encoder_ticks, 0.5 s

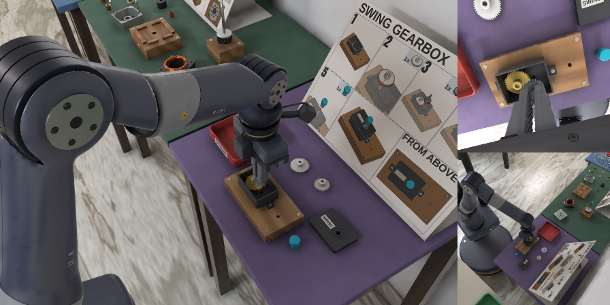R joints -28 32 82 0 65 16, 472 218 920, 0 0 -100, 20 -98 0, 6. Torso joints 430. Camera 296 -266 1564, 15 65 -75, 95 -30 -7
1731,2417,2979,2048,2793,2234,6,430

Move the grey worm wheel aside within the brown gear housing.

1731,2407,2969,2048,2813,2234,0,430
